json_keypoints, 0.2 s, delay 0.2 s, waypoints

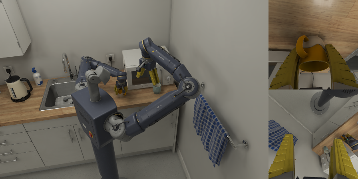R 351 -101 1403, 0 0 -100, -16 99 0, 110. L 453 413 959, 9 33 -94, -96 27 0, 73. Camera -364 -940 2176, 46 64 -61, 79 -61 -5
{"right": {"points": [351.3, -101.4, 1522.8, 361.4, -165.4, 1402.7, 341.1, -36.9, 1402.9]}, "left": {"points": [442.1, 373.7, 1072.3, 407.7, 425.6, 959.7, 497.4, 400.8, 959.3]}}

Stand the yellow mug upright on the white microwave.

{"right": {"points": [351.2, -101.4, 1522.8, 361.3, -165.5, 1402.7, 341.0, -36.9, 1402.9]}, "left": {"points": [443.6, 372.3, 1117.7, 413.0, 422.9, 1004.9, 495.3, 400.9, 1004.9]}}
